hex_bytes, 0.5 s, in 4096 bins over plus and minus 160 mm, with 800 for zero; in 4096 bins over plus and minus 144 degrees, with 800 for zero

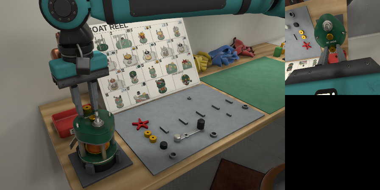R -135 273 431, 1 100 0, -82 1 -57, 26. Camera 409, -1 49 87, 100 2 0

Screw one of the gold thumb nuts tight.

8028078028008014D1C47
